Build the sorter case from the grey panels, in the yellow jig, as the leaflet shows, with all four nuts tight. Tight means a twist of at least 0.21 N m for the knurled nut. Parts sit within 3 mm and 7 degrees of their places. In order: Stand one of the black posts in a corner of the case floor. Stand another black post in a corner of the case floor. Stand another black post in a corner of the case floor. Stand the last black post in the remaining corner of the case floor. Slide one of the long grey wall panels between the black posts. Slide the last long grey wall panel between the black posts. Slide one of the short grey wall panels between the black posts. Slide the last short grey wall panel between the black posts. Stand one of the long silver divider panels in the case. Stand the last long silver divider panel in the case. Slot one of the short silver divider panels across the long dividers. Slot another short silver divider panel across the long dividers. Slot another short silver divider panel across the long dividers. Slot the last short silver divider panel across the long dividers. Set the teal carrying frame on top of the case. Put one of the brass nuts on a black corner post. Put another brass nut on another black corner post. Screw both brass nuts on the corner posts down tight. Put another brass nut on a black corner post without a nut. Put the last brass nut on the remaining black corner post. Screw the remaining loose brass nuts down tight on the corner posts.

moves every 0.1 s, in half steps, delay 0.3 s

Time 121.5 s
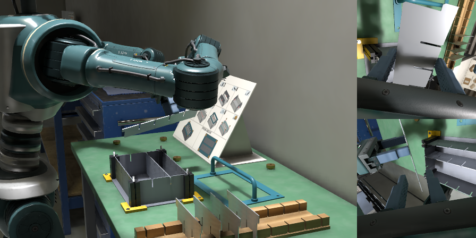C514 R497573601465571561535570438032e508543493 L494590627531578446516440422068e415541697

L505494490493494504500
R500498500
hold
L500498500499500501500
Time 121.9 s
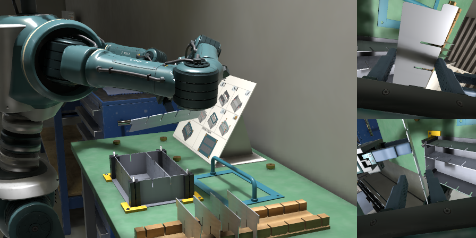C514 R497573601465571561535571438032e508543493 L499587620534572439534430437068e418542695

hold
L500500500
R499502501
R494514511501496499500e504498507
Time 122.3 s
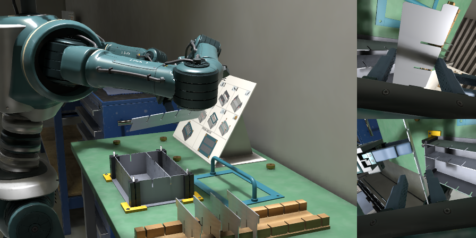C514 R497572601465571561535571438032e508543493 L499587619535571439535430438068e418542695

R486526521502494496484
R486528523
R488526519
R489522518
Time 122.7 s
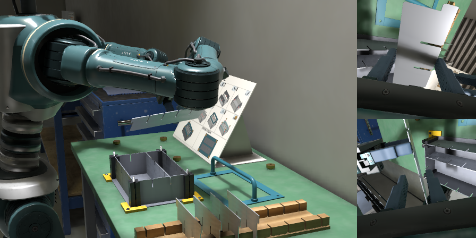C514 R496575603464571561537571440032e508543494 L499587619535571439535430438068e418542695

R489520518
R489522518
R489522518
R490520519501500499500
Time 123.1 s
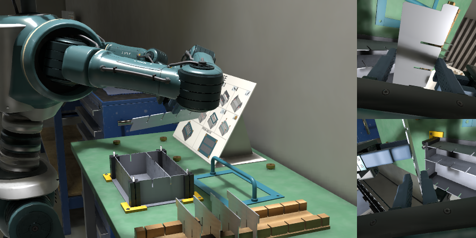C514 R493579607465571561538570440016e510545498 L499587619535571439535430438068e418542695

R491518516
R495512510
hold
hold
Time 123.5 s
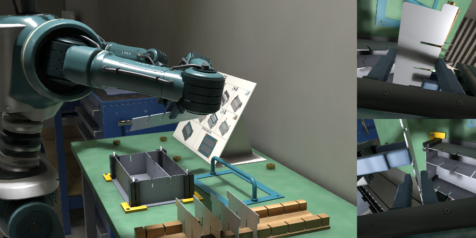C514 R491584611465571561539570440016e511547502 L499587619535571439535430438068e418542695

R499500499500500500484
hold
hold
hold
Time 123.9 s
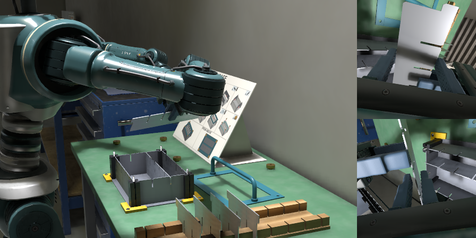C514 R490586612465571561539570440016e511548503 L499587619535571439535430438068e418542695

hold
hold
L500500500500500500516
hold
hold
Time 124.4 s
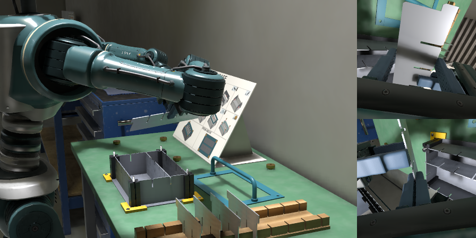C514 R490586612465571561538570440002e511548503 L499587619535571439535430438068e418542695

hold
L497494505
L491484514
L487474522
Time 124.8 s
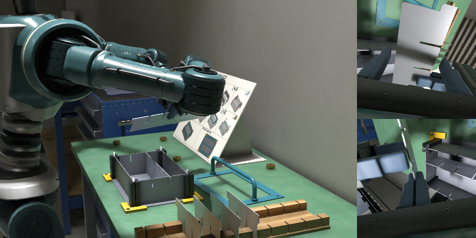C514 R490586612465571561539570440002e511548503 L499587619535571439535430438084e418542695

R500498500 L485470525
L485470525
L486472523
L491482516
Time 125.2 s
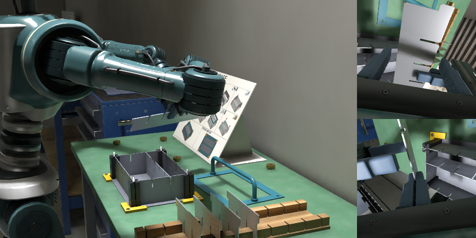C514 R490586612465571561539570440002e511548503 L497584622535571439535430438084e416540697

hold
hold
L500500500
hold
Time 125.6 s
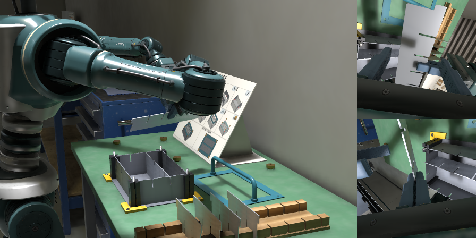C514 R490586612465571561539570440002e511548503 L494578627535571439535430438084e411538699

R500498500 L488500505504500502500
L469500517511500506500
L448500528518500511500
L429504534526500514500
L422510535530500516500
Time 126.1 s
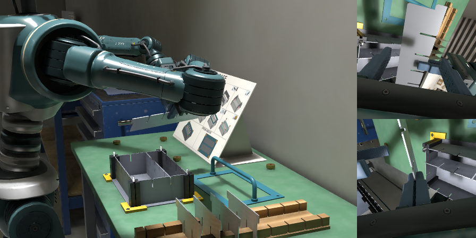C514 R490586612465571561539570440002e511548503 L494578627534571439535430438084e410538699

L420516534529500517500
L419518532529500517500
L419520532530500519500
L419520532530500519500
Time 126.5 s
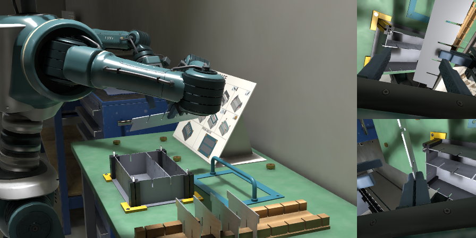C514 R490586612465571561539570440002e511548503 L479579634527584454541446426084e403532702

L419520532530500519500e470482505
L419518532529500517500e474484501
L420518534529500517500e474488501
L429516532527500516500
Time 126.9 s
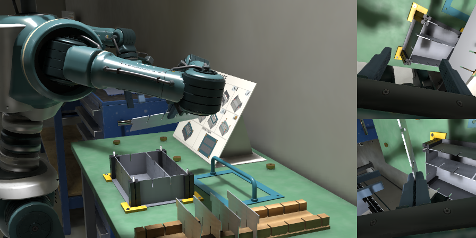C514 R490586612465571561539570440002e511548503 L462583642516595474547469417084e395528703

L443512524522500513500
L464506514512500508500
L484502506
L496500501501500501500
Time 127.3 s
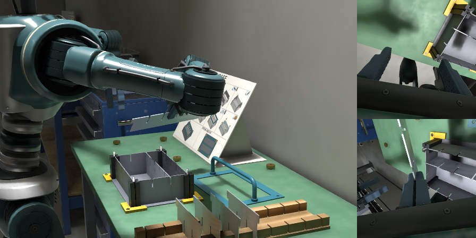C514 R490586612465571561539570440002e511548503 L445587649504600494549493413084e389526704

L500500500
hold
R500490500
R500476500
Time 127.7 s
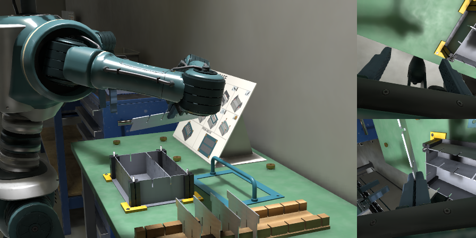C514 R490586612465571561539570440002e511548503 L440588651501600500550500413084e387526704

R497472497500496494500
R492480491497488484500
R486492488496480477500
R484508488494476476500
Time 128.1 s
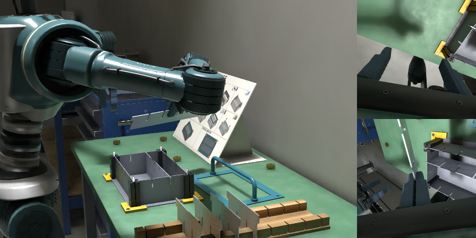C514 R490584612465571561539570440002e511547503 L440588651500600500550500413084e388526704

R485520486494476476500
R485522486494476476500
R485520486491476475500
R484518485490474477500
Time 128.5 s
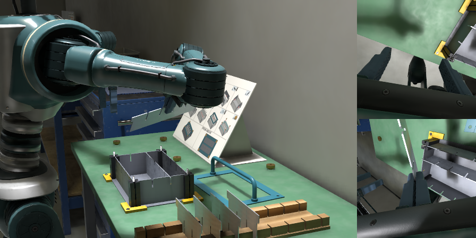C514 R488582610469578554556561444002e512544505 L440588651500600500550500413084e388526704

R484514488491474478500
R485512486491474478500
R482512486491472478500
R482512486490472480500e506486527
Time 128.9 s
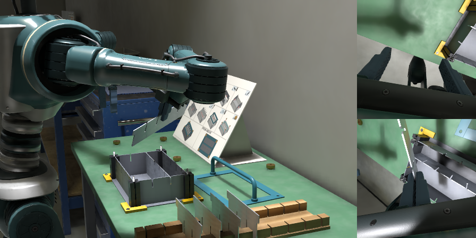C514 R485587606474586544576546454002e513543508 L440588651500600500550500413084e388526704

R482514486490470480500e505484530
R482514486490470482500e506488524
R482516486491470484500
R482516486489470485500
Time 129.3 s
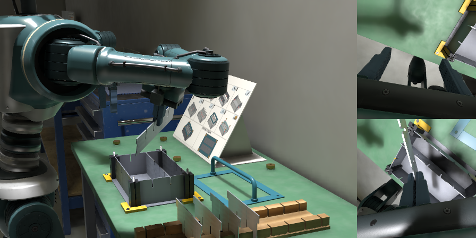C514 R481589604480592534589531467002e515541514 L440588651500600500550500413084e388526704

R479516486489470485500
R481514488489468485500
R482514486488468487500
R481514485486468488500
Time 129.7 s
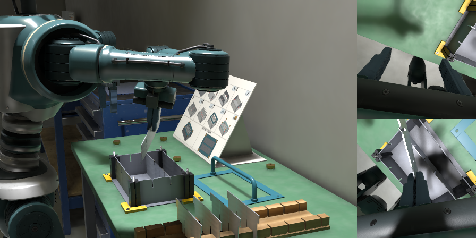C514 R477593600487597522598515489002e516539520 L440588651500600500550500413084e388526704

R479514486486470488500
R479514486486470488500
R484512488488472492500
R488510489490478495500
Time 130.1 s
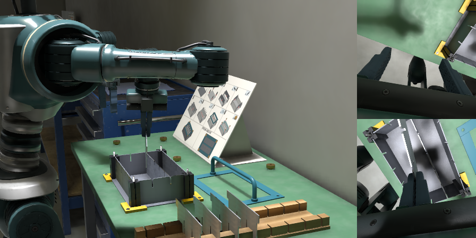C514 R473597597494599510599505513002e516538527 L440588651500600500550500413084e388526704

R492506494495488497500
hold
hold
R500498500500500500500
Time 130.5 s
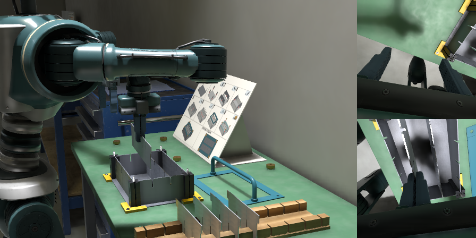C514 R470600595499600501595501531002e515538534 L440588651500600500550500413084e388526704

hold
R500506500
R501520499
R500528497
R500526500
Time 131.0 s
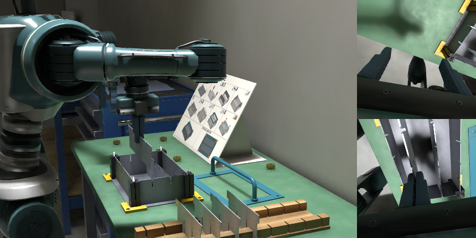C514 R469600594500600500594500534002e515537535 L440588651500600500550500413084e388526704

R500520500
R500518500
R500524500e497508505
R500532500e497512505
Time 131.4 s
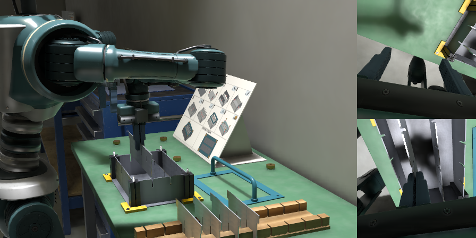C514 R469606594500600500594500534002e515541535 L440588651500600500550500413084e388526704

R500538500e497518503
R500540500
R500538500
R500536500
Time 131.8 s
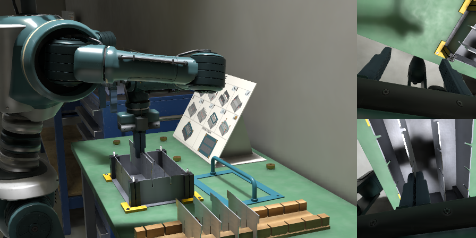C514 R469612594500600500594500534002e515543536 L440588651500600500550500413084e388526704

R499532499
R500522500
R500512500
hold
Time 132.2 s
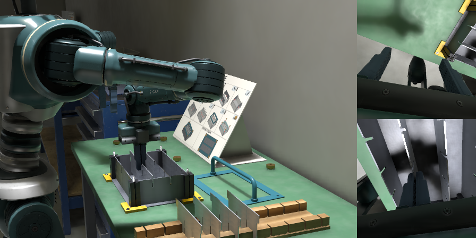C514 R469621594500600500594500534002e514548536 L440588651500600500550500413084e388526704

hold
R500498500
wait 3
R500500500500500500514 L499516525500502500462
L497532554
